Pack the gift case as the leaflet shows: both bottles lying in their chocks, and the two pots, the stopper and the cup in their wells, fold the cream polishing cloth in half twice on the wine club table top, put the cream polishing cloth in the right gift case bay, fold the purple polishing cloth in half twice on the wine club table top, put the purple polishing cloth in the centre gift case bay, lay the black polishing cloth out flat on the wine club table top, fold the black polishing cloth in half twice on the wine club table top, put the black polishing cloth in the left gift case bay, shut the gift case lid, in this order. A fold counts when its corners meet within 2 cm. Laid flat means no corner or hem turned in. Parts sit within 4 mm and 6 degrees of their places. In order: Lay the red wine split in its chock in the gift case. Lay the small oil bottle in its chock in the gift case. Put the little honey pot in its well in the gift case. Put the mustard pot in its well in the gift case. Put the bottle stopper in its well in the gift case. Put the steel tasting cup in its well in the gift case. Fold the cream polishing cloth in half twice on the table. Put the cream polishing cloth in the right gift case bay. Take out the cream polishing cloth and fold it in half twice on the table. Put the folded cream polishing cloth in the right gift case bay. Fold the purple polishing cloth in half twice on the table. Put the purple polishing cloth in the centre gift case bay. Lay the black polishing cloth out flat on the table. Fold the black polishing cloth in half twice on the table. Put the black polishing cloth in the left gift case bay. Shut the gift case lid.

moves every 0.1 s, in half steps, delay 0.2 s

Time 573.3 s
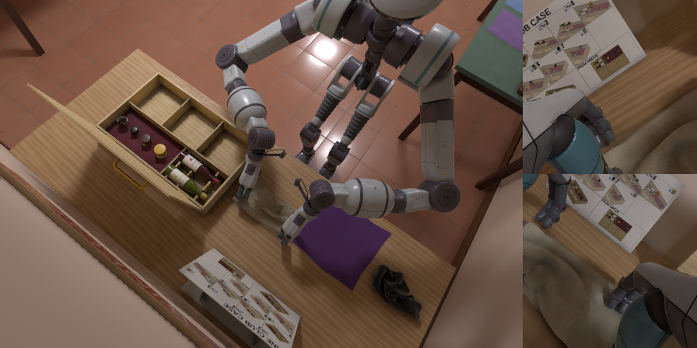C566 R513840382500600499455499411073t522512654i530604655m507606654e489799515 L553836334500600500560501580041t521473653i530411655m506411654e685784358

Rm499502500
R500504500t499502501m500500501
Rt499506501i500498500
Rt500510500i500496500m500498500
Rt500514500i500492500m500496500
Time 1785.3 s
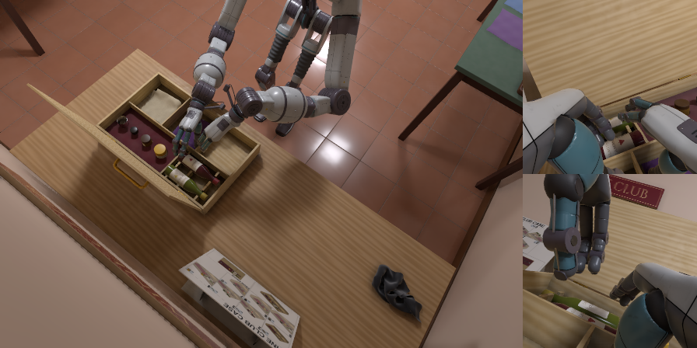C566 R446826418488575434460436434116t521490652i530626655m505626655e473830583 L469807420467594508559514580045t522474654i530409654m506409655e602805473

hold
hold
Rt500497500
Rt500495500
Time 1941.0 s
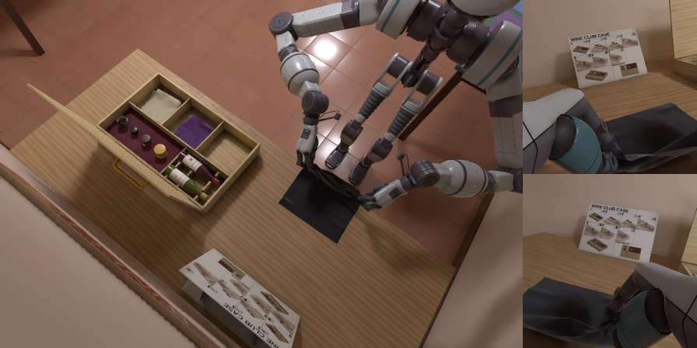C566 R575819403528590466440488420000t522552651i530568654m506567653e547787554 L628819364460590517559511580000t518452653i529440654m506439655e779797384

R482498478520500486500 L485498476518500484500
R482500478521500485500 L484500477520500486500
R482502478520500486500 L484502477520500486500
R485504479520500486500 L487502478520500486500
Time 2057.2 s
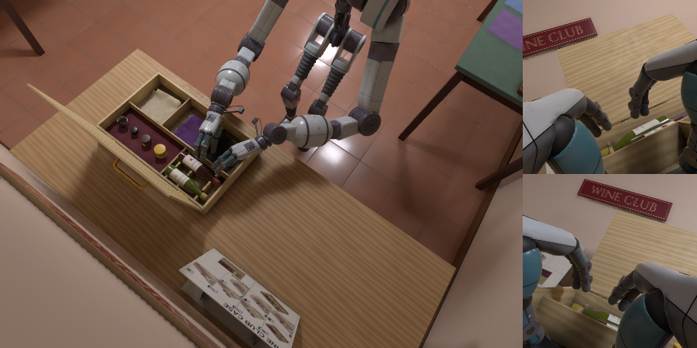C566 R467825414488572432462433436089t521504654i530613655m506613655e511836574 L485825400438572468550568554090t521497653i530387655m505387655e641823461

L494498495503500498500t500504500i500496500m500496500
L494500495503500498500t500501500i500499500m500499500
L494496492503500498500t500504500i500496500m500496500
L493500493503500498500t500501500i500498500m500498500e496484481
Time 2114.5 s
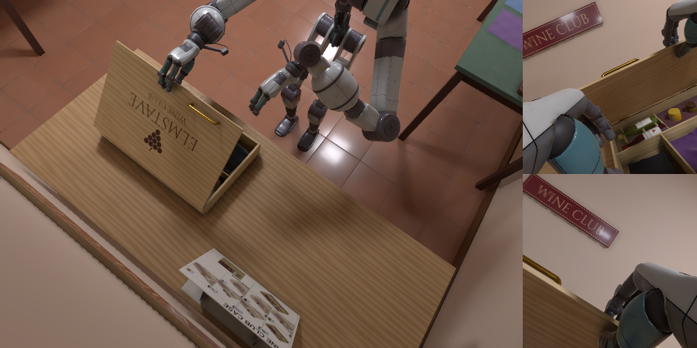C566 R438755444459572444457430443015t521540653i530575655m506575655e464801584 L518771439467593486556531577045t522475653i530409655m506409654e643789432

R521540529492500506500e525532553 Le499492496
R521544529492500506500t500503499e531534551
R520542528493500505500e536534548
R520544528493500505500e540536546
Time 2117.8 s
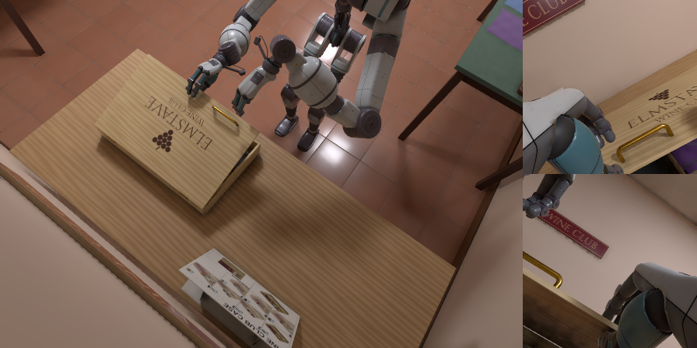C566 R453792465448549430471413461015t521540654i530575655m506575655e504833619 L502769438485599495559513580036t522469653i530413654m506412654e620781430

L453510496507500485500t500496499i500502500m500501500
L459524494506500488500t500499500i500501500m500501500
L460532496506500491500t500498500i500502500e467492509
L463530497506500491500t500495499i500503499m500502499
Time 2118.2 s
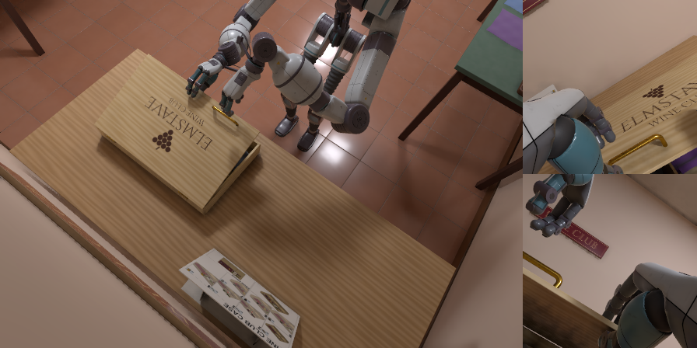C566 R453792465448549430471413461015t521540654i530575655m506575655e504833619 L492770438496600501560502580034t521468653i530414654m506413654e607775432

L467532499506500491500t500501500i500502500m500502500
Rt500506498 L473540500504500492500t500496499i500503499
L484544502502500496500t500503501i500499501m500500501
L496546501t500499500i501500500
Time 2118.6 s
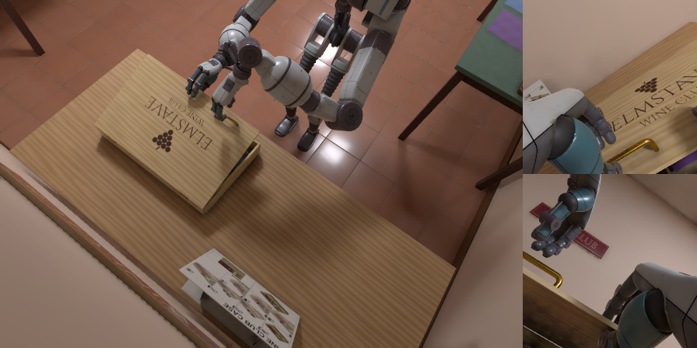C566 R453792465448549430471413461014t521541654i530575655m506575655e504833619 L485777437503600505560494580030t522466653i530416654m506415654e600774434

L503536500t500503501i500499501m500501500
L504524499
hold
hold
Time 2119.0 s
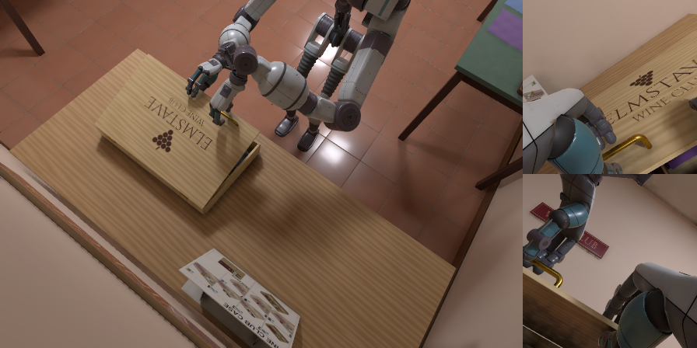C566 R453792465448549430471413461014t521541653i530575655m506575655e504833619 L484785437505600506559493580031t521467653i530416655m506415655e599778436

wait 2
Lt500498500i500503500m500502500
Rt500505499 Lt500494500i500506500m500505500
Li500506500m500505500
Lt500495500i500507500m500505500
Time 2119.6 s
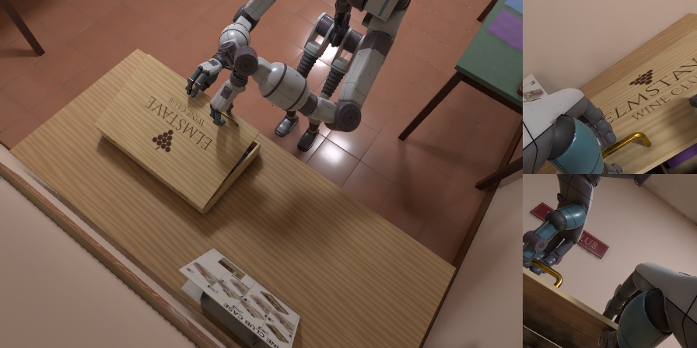C566 R453792465448549430471413461014t521541653i530575655m506575655e504833619 L484786437504600506559493580030t521467653i530417655m506417655e600779436

Lt500495500i500507500m500505500
Lt500496500i500507500m500505500
Lt500495500i500507500m500505500
Lt500495500i500507500m500505500
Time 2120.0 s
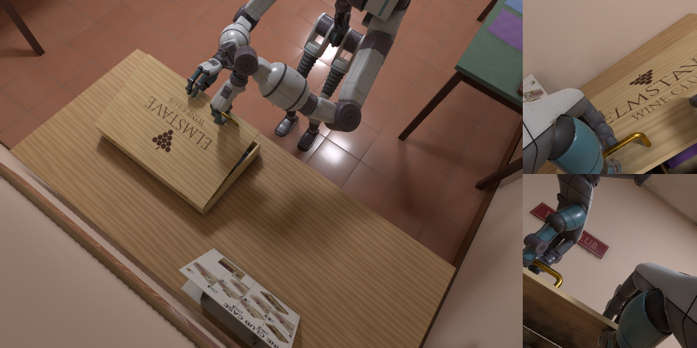C566 R453792465448549430471413461014t521541653i530575655m506575655e504833619 L484786437504600505559493580016t522460653i530425655m506423655e600779436

Lt500495500i500507500m500505500
Rt501505499 Lt500495500i500502499m500505500
L501500502t500495500m500505500
Lt499500500m500503500
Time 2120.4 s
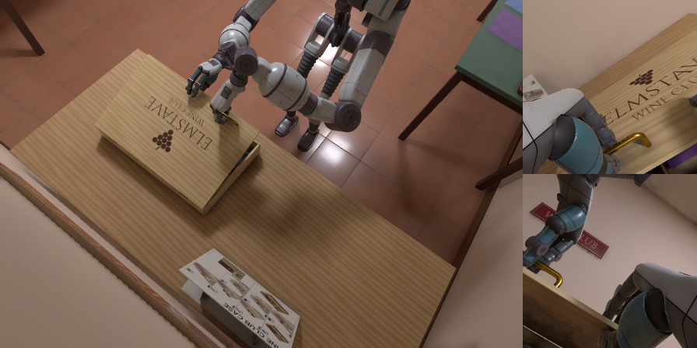C566 R453792465448549430471413461014t521541653i530575655m506575655e504833619 L484786437504600505559493580005t522455654i530431656m506429655e600779436

Lt500494498i500510498m500502499
Lt501488495i500515496m500503497
Lt502483493i499517494m500505496
hold
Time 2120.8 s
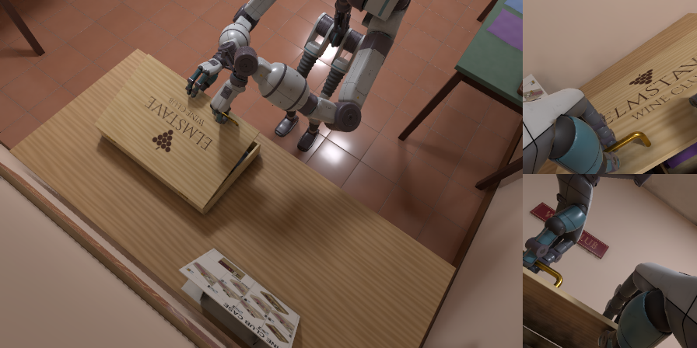C566 R453792465448549430471413461014t522541653i530575655m506575655e504833619 L484786437504600506559493580000t522452653i530432656m506431655e600779436

Rt500504499 Li499515494
Rt500503499
Lt502486495m501503499
Rt500502499
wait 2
Rt500498500i500503500m500503500
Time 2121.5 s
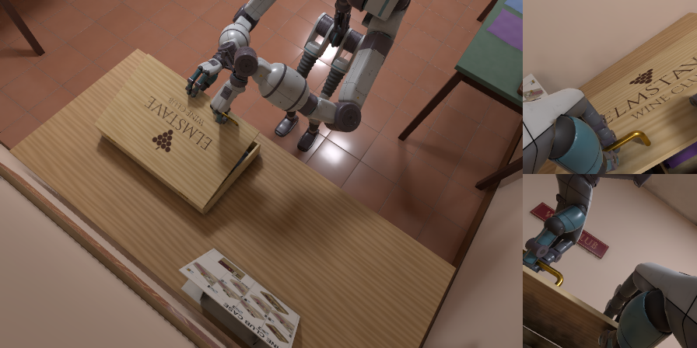C566 R453792465448549430471413461013t521542653i530575655m506575655e504833619 L484786437504600506559493580000t522450652i531434655m506433653e600779436

Rt500495500i500505500m500505500
Rt500494500
hold
hold
hold
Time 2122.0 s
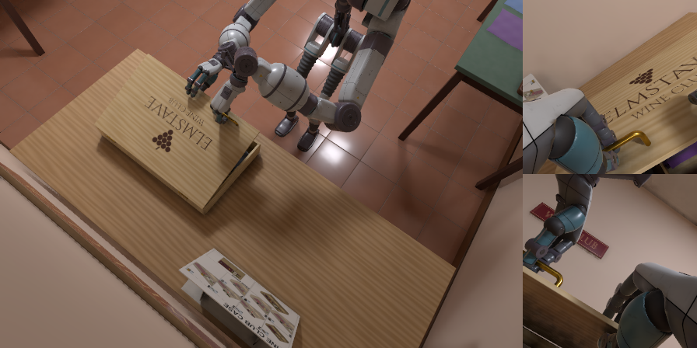C566 R453792465448549430471413461022t521537653i530580655m506580655e504833619 L484787437504600506559493580000t522450652i531434655m506433653e600779436

R501500502t500497501i500503500m500503500
R502500503t500495501i500505500m500505500
R505498507t500497501i500503500m500503500
R506496508t500495500i500505500m500505500
R505496507i500503500
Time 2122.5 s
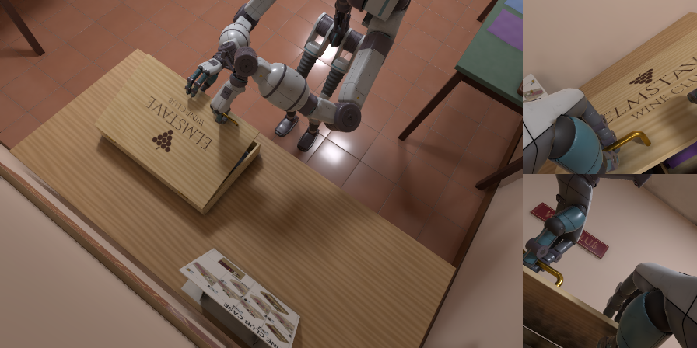C566 R453792465448549430471413461030t521533654i530584655m506584655e504833619 L484787437504600506559493580000t522450652i531434655m506433654e600779436

Li498516494
hold
hold
hold
hold
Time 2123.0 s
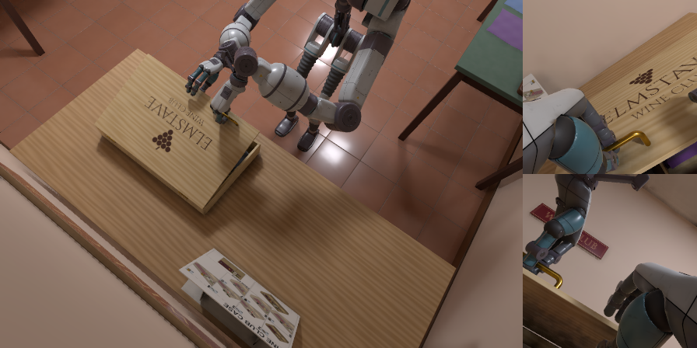C566 R454792466448549430471413461038t521529653i530587655m506588655e504833620 L484787437504600506559493580000t522450652i530433655m506433654e600779436

hold
Lm500502499
R501498502
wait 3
R510496510
R517490520t500499500i500501500
R525486532
R528482536
R529482538m500501500e504492537 L501496502
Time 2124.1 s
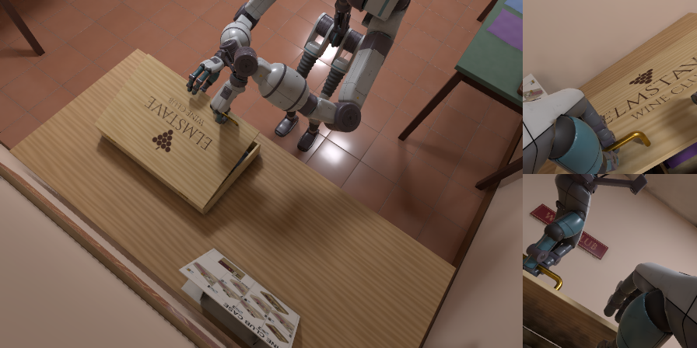C566 R455791468448549430470413461038t521529653i530587655m506588655e505833622 L484787437504600506559493580000t522450652i529434655m506433654e600779436

R525484539 Lt502487496i499517493m500501500
R510490542502500499500t500499500i500501500
R498498546505500497500
R487502548508500497500m500501500
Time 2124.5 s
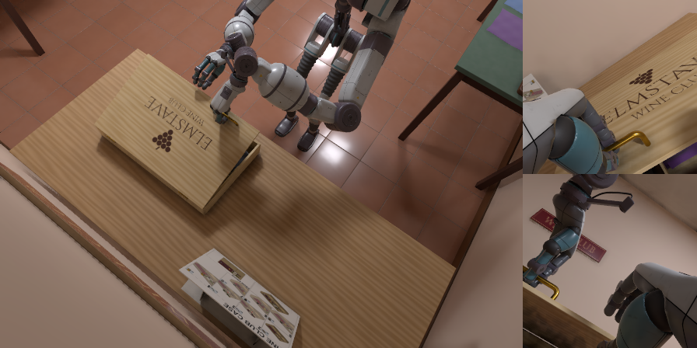C566 R461787475448549430471413461040t521528653i530588655m506588655e506831629 L484787437504600506559493580000t522451652i529434655m506433654e600779436

R486502549508500497500
R486500549507500495500t501498500i500501500m500501500
R488498545505500497500
R489500537503500498500e486468542
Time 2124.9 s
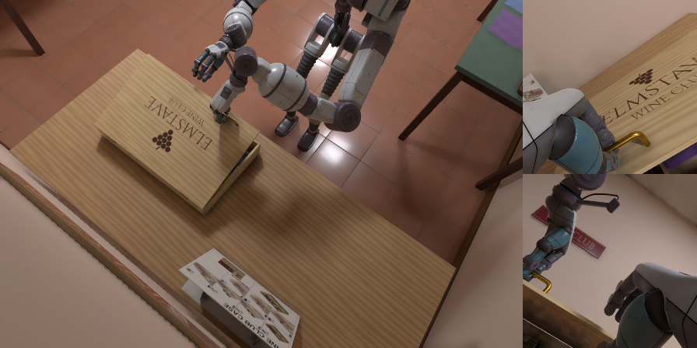C566 R459788485450553432469415457041t521527653i530589655m506589655e503825640 L484787437504600506559493580000t521451652i528434655m506433654e600779436

R493500525503500498500e489476530
R496498512e494488512
Re498496504
hold
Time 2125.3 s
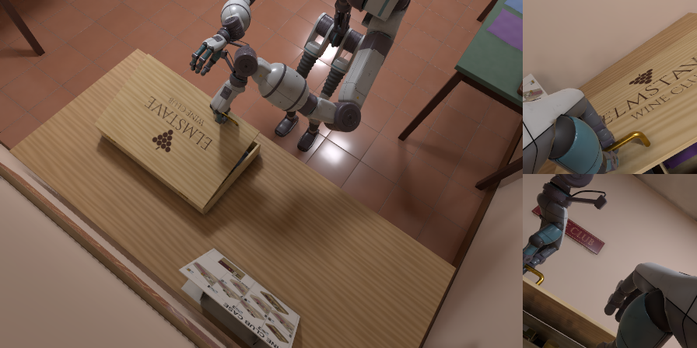C566 R457788492451556433467417455044t522526653i530590655m506590655e500819649 L484787437504600506559493580000t521451652i528434655m506433654e600779436

hold
L504498502498500501500
L505502504
L506508505497500502500
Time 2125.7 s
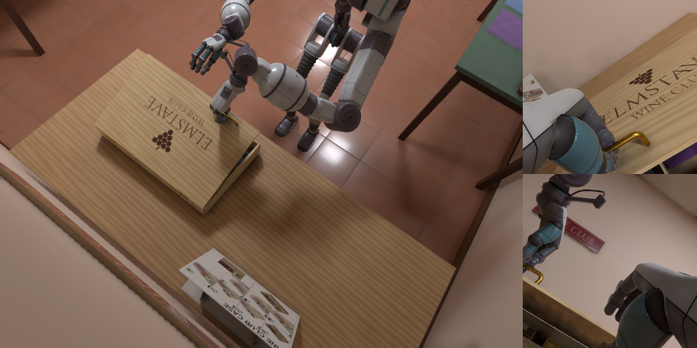C566 R457788493451556433467417455044t522526653i530590655m506590655e500819650 L484787437504600506559493580000t521451652i528434655m506433654e600779436

L507512507495500503500
L509516509493500505500
L508520511492500506500
L509524513492500506500
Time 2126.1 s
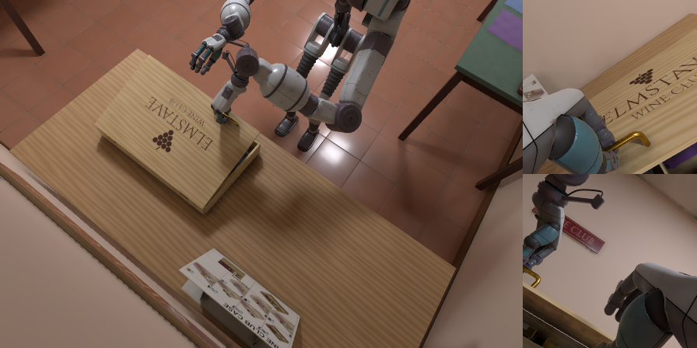C566 R457788493451556433467417455044t522526653i530590655m506590655e500819650 L485789438503600503559496581000t521451652i528434655m506433654e602781436

L511526512492500506500e526516499
L511526512492500506500
L510528510490502507500
R501500502 L510528510491502509500
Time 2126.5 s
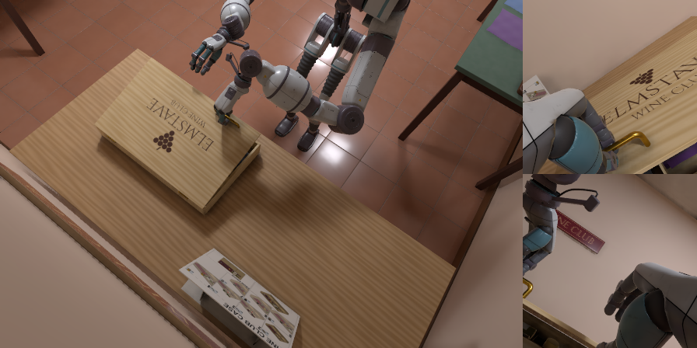C566 R457788493451556433467417455044t522526653i530590655m506590655e500819650 L486794440499600497559503581000t521451652i528434655m506433654e606785437

L510528510493500507500
L510528510492500506500
L509528509492500506500
L507528507492500506500i501517493m499500500
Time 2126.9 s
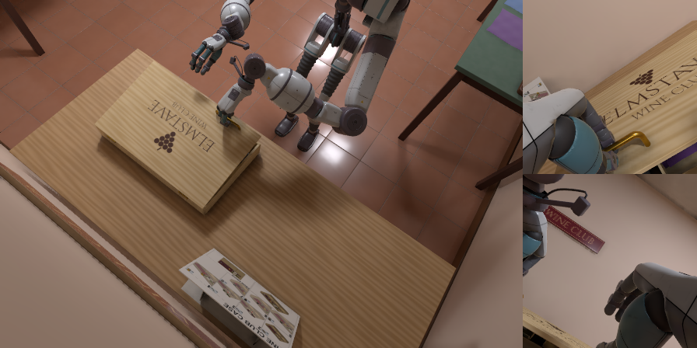C566 R457788493451556433467417455044t522526653i530590655m506590655e500818650 L487801441494599492559510580000t521451652i528434655m506433654e610789438

L506528508492500506500
L506524508492502506500
L505520507493502505500
L505520507495500503500e516508501
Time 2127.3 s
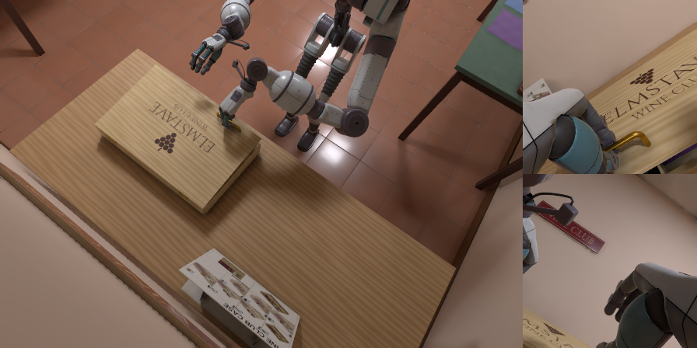C566 R457788493451556433467417455044t522526653i530590655m506590655e500818650 L488806442490598486558517580000t522451653i530435655m506433654e614793439

L503514505495500503500t500486495m501503498e514504500
L503510505495502503500e512504499
L503508505
L501504504500500503500
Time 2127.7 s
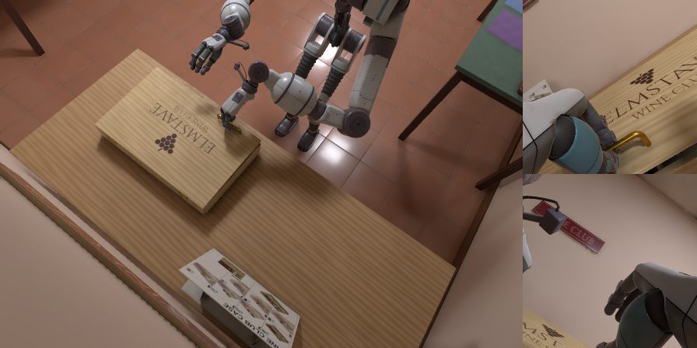C566 R457788493451556433467417455044t522526653i530590655m506590655e500818650 L489810443488598482558522579000t522451653i531435655m506434653e617795440

hold
hold
hold
hold
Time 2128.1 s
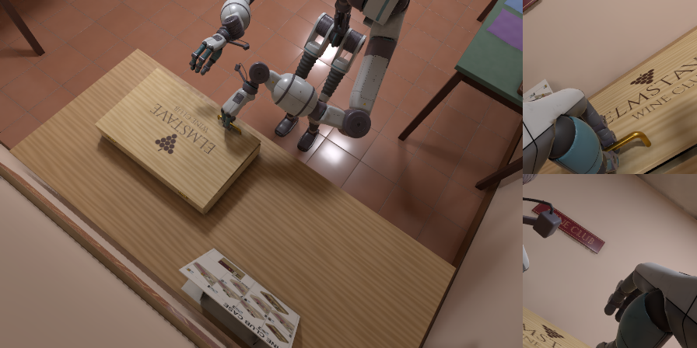C566 R457788493451556433467417455044t522526653i530590655m506590655e500819650 L489812443486597481557523579000t522451652i531435655m506434653e618796440

L502498503
L502500503498502501500
L502502503
L503504505
L502506506498500501500
L501506504497500502500
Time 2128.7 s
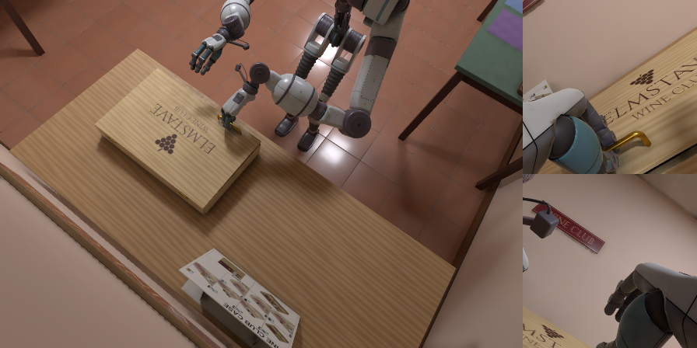C566 R457788493451556433467417455044t522526653i530590655m506590655e500819650 L489812443486597481557524578000t522451652i531435655m506434653e619796440

L502506503
L502504503497502502500
L501506504t502487495
L503504505
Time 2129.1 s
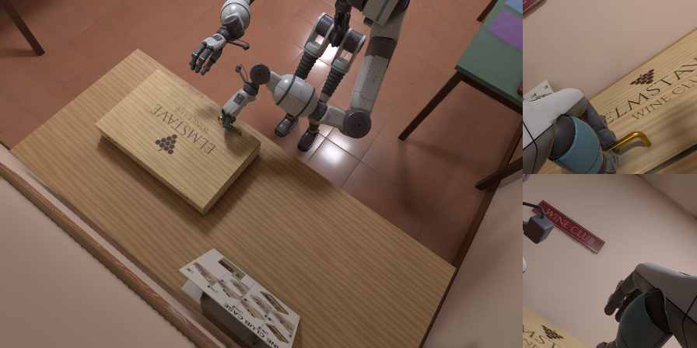C566 R457788493451556433467417455044t522526653i530590655m506590655e500819650 L489814443485597479557526578000t522451652i531435655m506434653e619797441

L503504505498500501500
L501502504497500502500
L501502504
L501502504
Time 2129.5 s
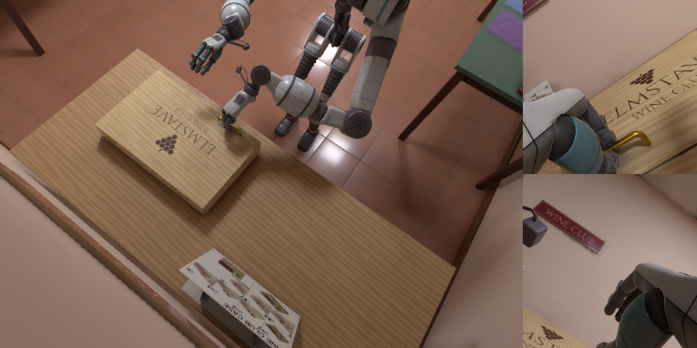C566 R457788493451556433467417455044t522526653i530590655m506590655e500819650 L489815443484596478557527578000t522451652i531435655m506434653e620798441

L502504503497502500500
L502504506
L502504506
hold
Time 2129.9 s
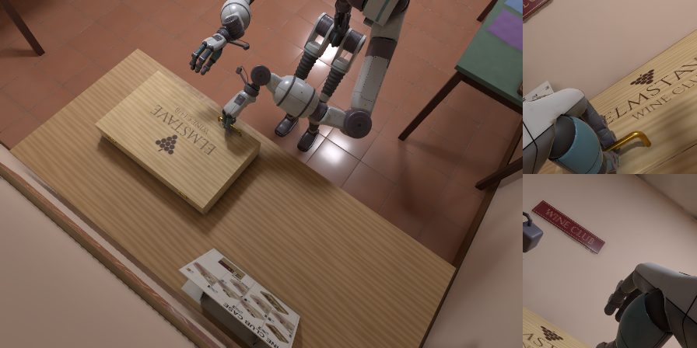C566 R457788493451556433467417455044t522526653i530590655m506590655e500819650 L489816443483596477557529577000t522451652i531435655m506434653e621799442

L502504503498500501500
L503506505
hold
Lt502490497
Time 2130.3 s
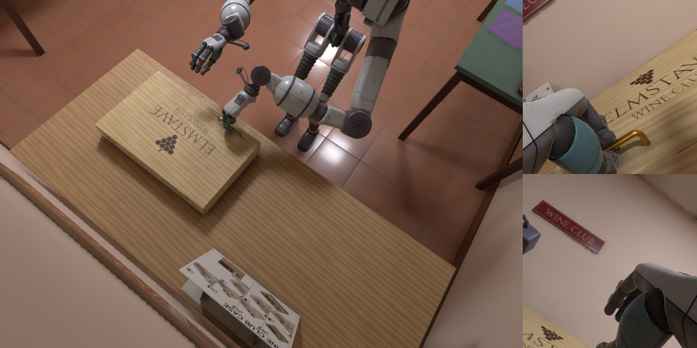C566 R457788493451556433467417455044t522526653i530590655m506590655e500819650 L489817443483596476556530577000t522450652i531435655m506435653e621799442

L501498502t501487496i498515494
hold
Li499516493
hold
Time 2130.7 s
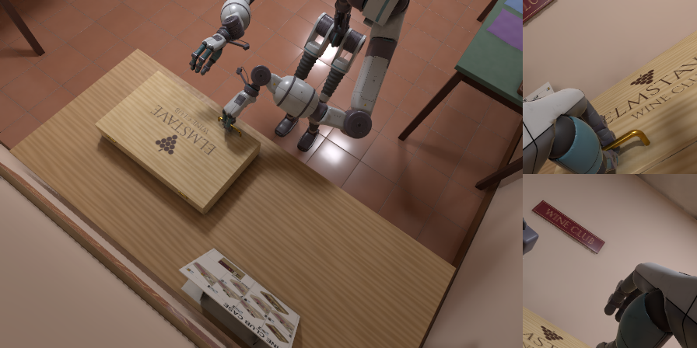C566 R457788493451556433467417455044t522526653i530590655m506590655e500819650 L489817443483595476556530577000t521449652i529435655m506435652e621800442

Li500517493
hold
L502500503t501491497i499510496
Lt500498499i500503499
Lt500501500i500500499m500499500
Li500500499
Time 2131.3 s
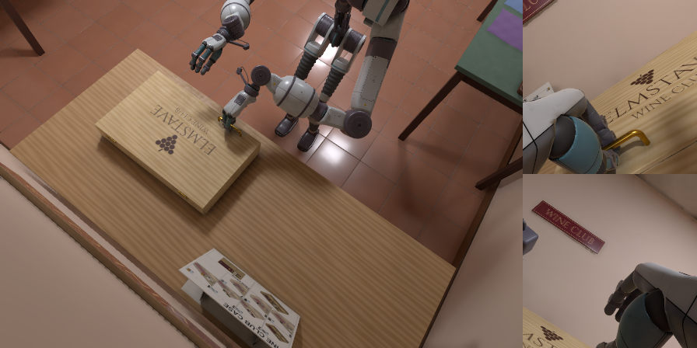C566 R457788493451556433467417455044t522526653i530590655m506590655e500819650 L489817443483595475556530577000t522449652i531435655m506435652e621800442

Lt500501500i500500499m500498500
Lt500502500
Lt500504500i500498500m500496500
Lt500505500
Li499498500m500498500
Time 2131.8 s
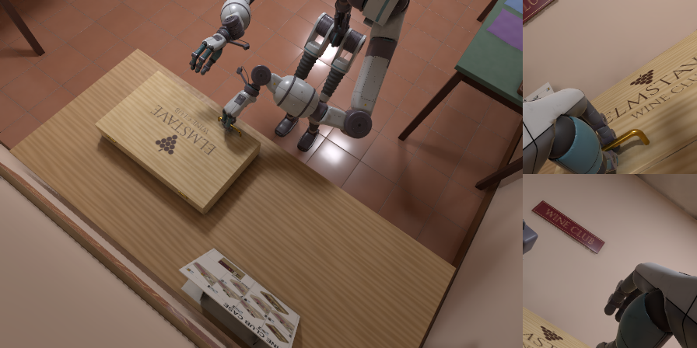C566 R457788493451556433467417455044t522526653i530590655m506590655e500819650 L489817444483595476556530577000t522450652i531433655m506433653e621800442

Lt500504501m500501500
Lt500506501i500497500m500498500
L500500500t500511502i500493500m500495501
L501500502t500513502m500494502
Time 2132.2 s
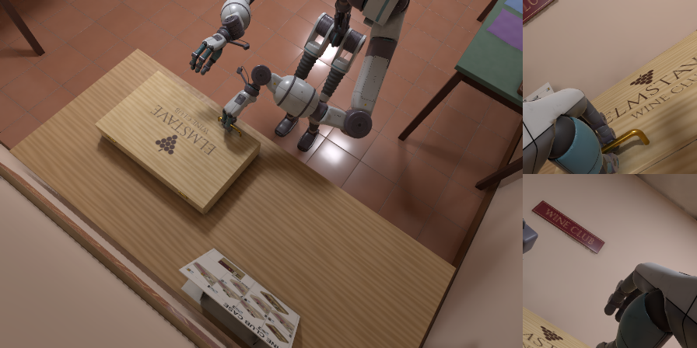C566 R457788493451556433467417455044t522526653i530590655m506590655e500819650 L489817444483595476557530577002t522453651i531430655m506431653e621800442

Lt500513502i499496500m500495502
Lt500512502i499497500m500496501
L501502502t499513501i499497500m500496500
L501502502t499513501i500497500
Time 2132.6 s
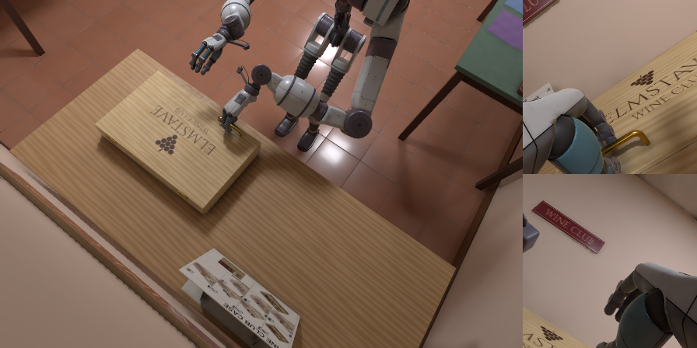C566 R457788493451556433467417455044t522526653i530590655m506590655e500819650 L489816444482595475556530577015t522460652i531424655m506425654e621799442

Lt499512501
L500502500
Lt500508502
hold
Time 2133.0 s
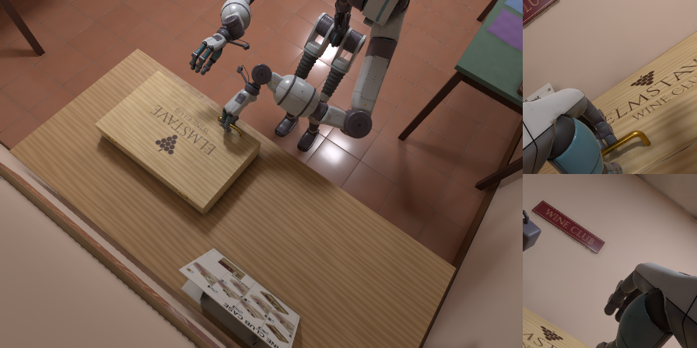C566 R457788493451556433467417455044t522526653i530590655m506590655e500819650 L489815444483595476556530577025t521466652i530421655m506422654e621799442

Lt500505502
Lt500504501
L501504502t499503501
L502496503
L503486505t499505501i500498500m500497500
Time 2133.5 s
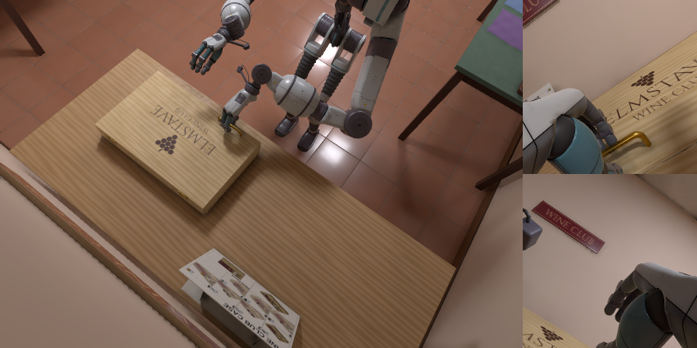C566 R457788493451556433467417455044t522526653i530590655m506590655e500819650 L489815444483595476556530577027t521468654i530421655m506421654e621799442

L505476507t500503500
L506468508t500496499
L509466509t501494499
R498500501 L513464505t501497499i500497500m500497500e502486489
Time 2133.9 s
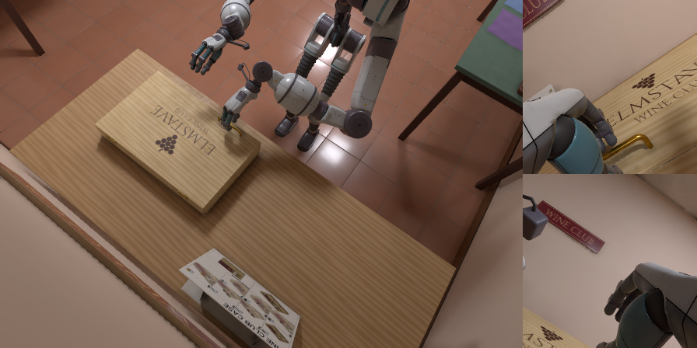C566 R457788493451556433467417455044t522526653i530590655m506590655e500819650 L490812445483595476557530577033t521472654i530419655m506419654e620799441

R495498503502500499500 L522466499501502502500t500500499i500496500m500496500e514486485
R493494505503500498500t500499500i500502500m500502500 L530468494501502504500t500501500i500497500m500498500e528488485
R492490506505500497500t500497500i500503500m500504500 L537472491499502506500t500504500i500496500m500496500
R490488507507500495500t500499500i500501500m500502500 L544472489499502506500t500503500i500498500m500498500
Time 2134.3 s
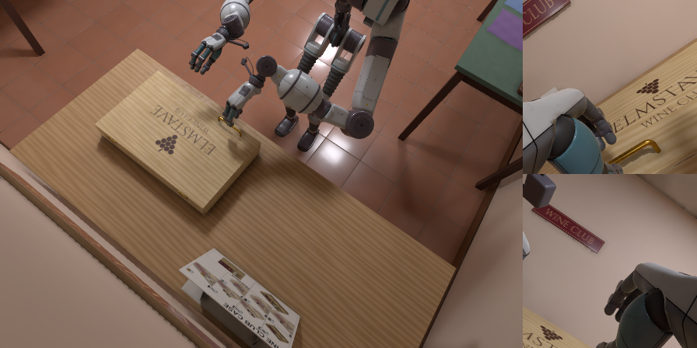C566 R456788493451557434466418454044t522526653i530590655m506590655e500818650 L494805446482595476557530577032t521468653i530416655m506416654e621796439

R489488508507500495500t500496500i500504500m500504500 L547474487500502507500t500505500i500495500m500495500
R487488506507500495500t500499500i500501500m500501500 L549472483500502507500t500501500i500499500m500499500
R487488506507500495500t500496500i500504500m500504500 L549474483500502507500t500504500i500496500m500496500e558488486
R487488506507500495500t500499500i500501500m500500499 L547472484499502508500t500502500i500499500m500498500e558484486
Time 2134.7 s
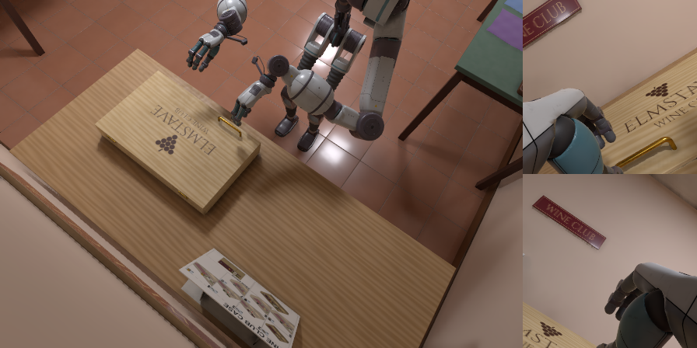C566 R454786495453561436464421451050t521523653i530593655m506594655e493812652 L502799443476594476556534576040t521472653i530412655m506412654e631795437

R487490506507500495500t500496500i500504500m500504500 L547474484497502507500t500505500i500495500m500495500
R489488508507502495500t500499500i500501500m500501500 L547474484499502506500t500502500i500499500m500499500
R487488509507502495500t500496500i500504500m500504500 L547474484500502507500t500504500i500496500m500496500
R489488508507500495500t500499500i500501500m500501500 L547474484500502507500t500502500i500499500m500499500
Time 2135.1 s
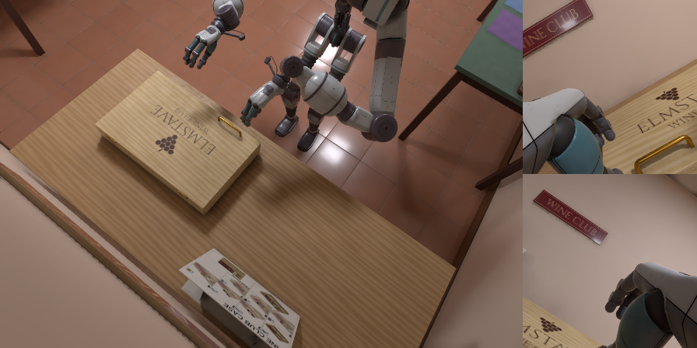C566 R452784496455565439461424447055t521520653i530596655m506596655e486805654 L512793440471592475556538574047t521475653i530409655m506408654e643793434

R487490506507500495500t500495500i500504500m500504500 L548472485500502507500t500505500i500495500m500495500e564480494
R487492506505500497500t500494500i500505500m500505500 L545474488499502506500t500507500i500493500m500493500
R489494505505500497500 L535480487499502506500t500509500i500490500m500491500
R493496505 L523490491
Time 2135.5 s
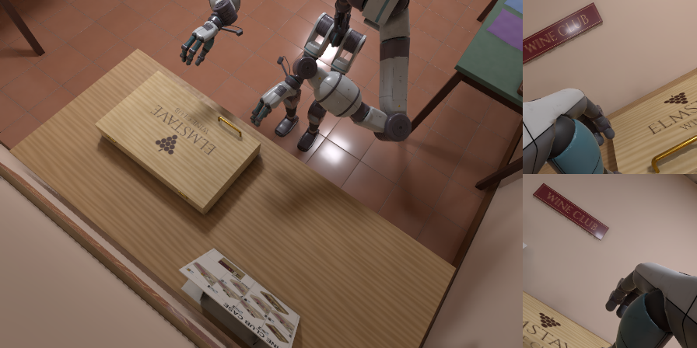C566 R449781498457569442459428444062t521517653i530599655m506599655e481799655 L522787437466591475555540573054t521479653i530405655m506405654e656790433

hold
L502498499
hold
hold
